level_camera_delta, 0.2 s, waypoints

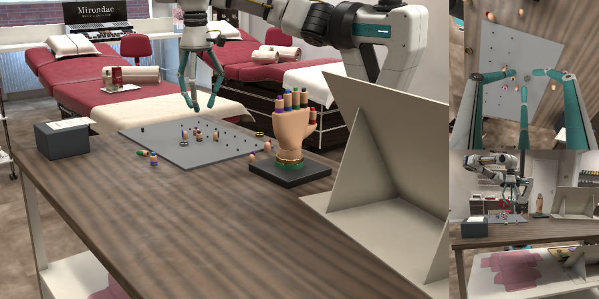R -71 299 1212, 1 100 0, -93 1 -36, 42, tips 0 -27 200, 24 14 199, -23 13 200. Base. Camera 1285, -1 33 94, 100 2 0

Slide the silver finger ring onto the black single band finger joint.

R468527516500503501501t500500500i500500500m500500500 B500500500
